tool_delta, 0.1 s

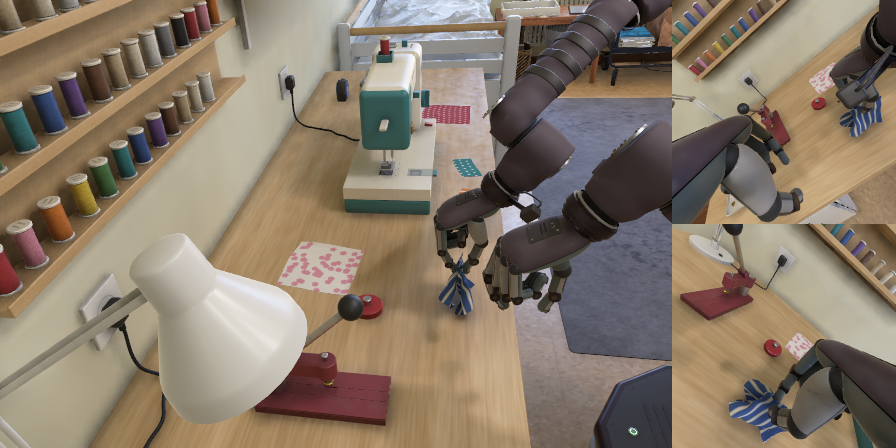R 163 594 746, -5 100 1, -99 -5 15, 0, tips 15 27 140, 17 41 141, 7 38 65, -9 37 57, -23 35 52. L 215 508 551, 0 100 0, 98 0 -19, 20, tips 15 -16 140, 15 -67 140, 6 -35 80, -9 -32 70, -22 -32 62. Camera 674, -5 55 84, 100 8 0

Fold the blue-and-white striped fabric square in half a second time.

R469498516t501511497i501491495m500500500r500500500l500499500 L500500500500500500499t500500500i500500500m500500500r500500500
